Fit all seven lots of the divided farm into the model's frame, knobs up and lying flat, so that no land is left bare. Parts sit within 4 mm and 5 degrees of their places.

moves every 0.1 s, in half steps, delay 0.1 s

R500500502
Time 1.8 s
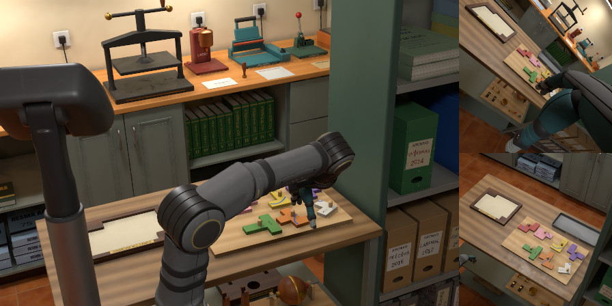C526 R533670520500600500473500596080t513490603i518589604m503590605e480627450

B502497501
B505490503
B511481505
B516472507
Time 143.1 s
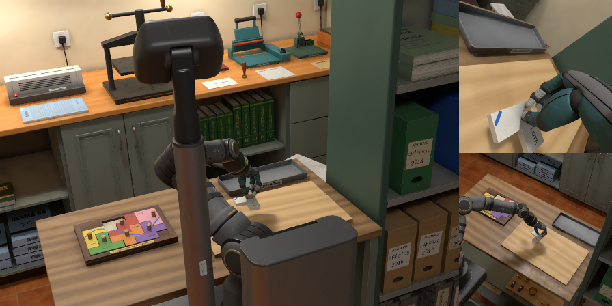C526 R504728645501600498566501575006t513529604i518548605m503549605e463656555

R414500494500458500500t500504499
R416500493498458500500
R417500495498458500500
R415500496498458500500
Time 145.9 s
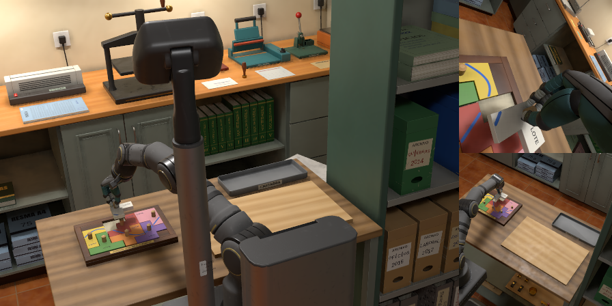C526 R400729638505600501420504560006t513530604i518548605m503549605e464663560

R470528497
R492522500500500502500
hold
R500502502
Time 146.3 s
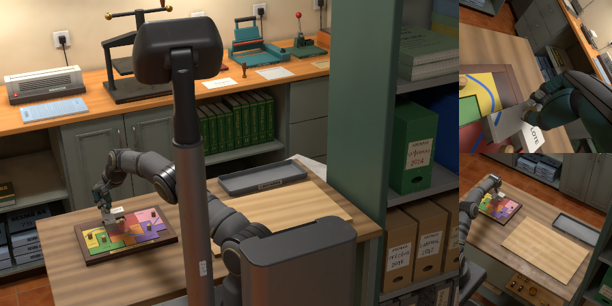C526 R395733637505600501420503560006t513530604i518548605m503549605e461671561

hold
hold
hold
Rt499505498m501496498
hold
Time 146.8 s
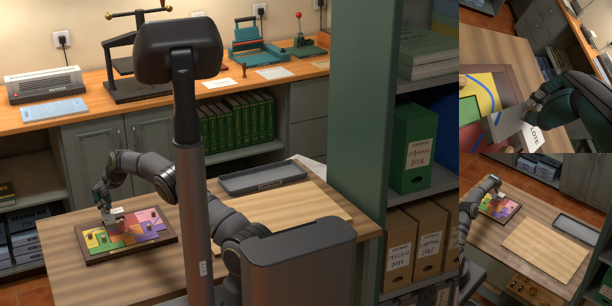C526 R395733637505600502420503560006t513530604i518548605m503549605e461671562

R504498501
hold
hold
hold
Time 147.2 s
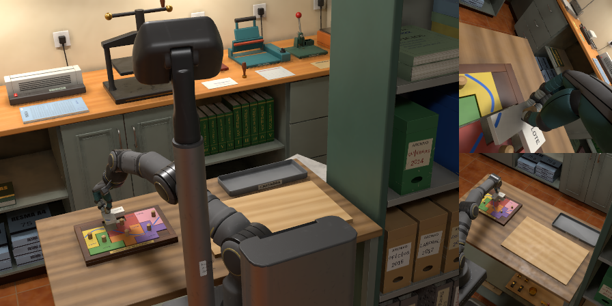C526 R395733638505600502420503560006t513529604i518548605m504548605e461671562

R502502500
R502506500500502502500
R502510500503502503500
R500512502503502503500
R500516502501502504500
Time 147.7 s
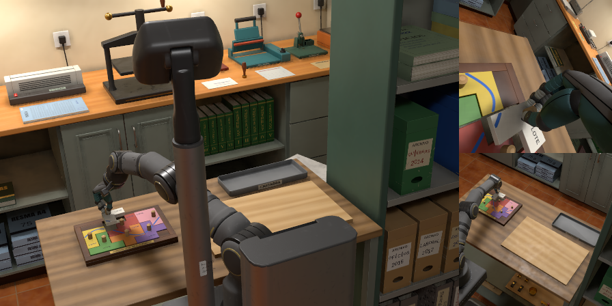C526 R395734638504600502420502561006t513529604i518548605m504548605e461670561

R500518502
R502514501500502502500
R502510501
hold
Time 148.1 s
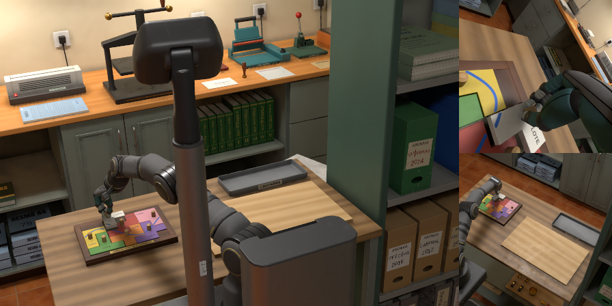C526 R395737638502600502421500561006t513529604i518548605m504548605e461671562

R500502500
hold
Rt500506498m500496498
hold
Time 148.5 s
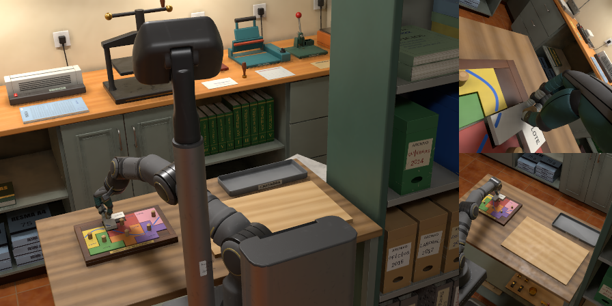C526 R395738638502600503421500562006t513529604i518548605m504548605e461671562

hold
R502500501
R504502501
R504504501499498502500
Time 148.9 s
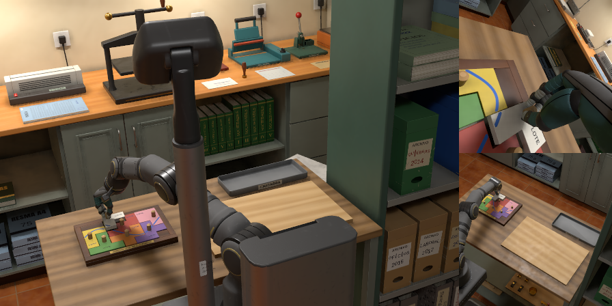C526 R395738638502600503421500562006t513530604i518548605m504548605e461671562

R502506500
R502508500
R500510500500500500500
R502510500
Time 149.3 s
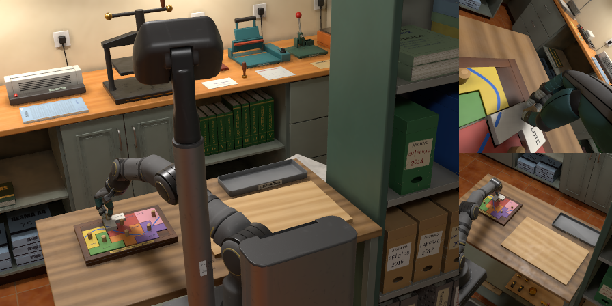C526 R395740638501600502421500561006t513530604i518548605m504548605e461672562

R502510500
R502508500
R500506500
R500504502
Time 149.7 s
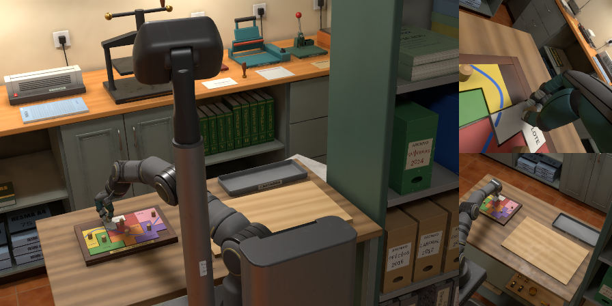C526 R395741638501600502421500561006t513530604i518548605m504548605e461672562

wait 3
Rt500503499m500498499
Rt499500500i500499500m500500501
Rt500499500i500501500m500501500
Rt500498500i500502500m500502500
Rt500498500i500503500m500503499
Rt500497500i500504500m500503500
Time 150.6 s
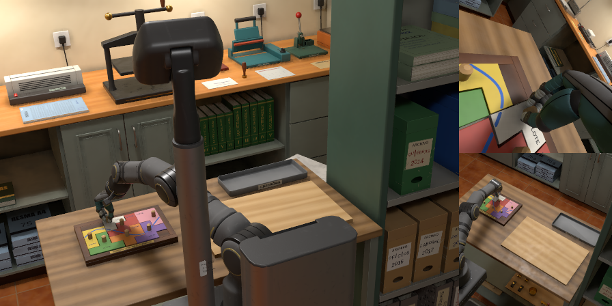C526 R395742638501600502421500561009t513528604i518548605m504549605e461673563

R502498500t500493500i500509500m500508500
Rt500494500
hold
hold
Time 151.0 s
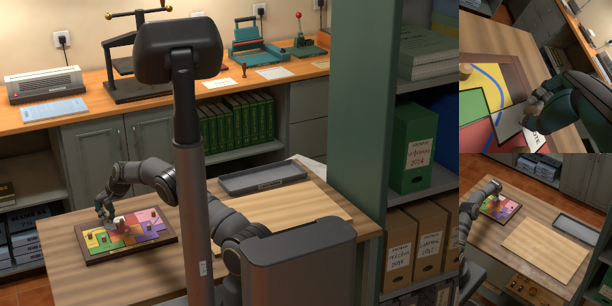C526 R395742638501600502421500561021t513522604i518556605m503556605e461673563

hold
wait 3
R502484501
R502468501
R502446501
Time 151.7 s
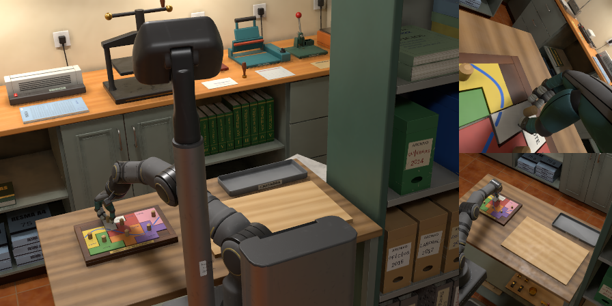C526 R395742638501600502421500561025t513520604i518558605m503558605e461673562

R506430499
R519426491
R535432483t500496500i500504500m500504500
R554444477
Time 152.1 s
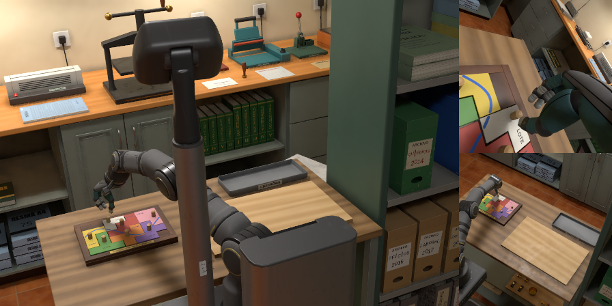C526 R396731638501600503421499561025t513520604i518558605m503558605e462667561

R567456472
R575464468498500500500t500493500i500507500m500507500
R576468465t500497500i500503500m500503500
R576470465t500492500i500507500m500507500
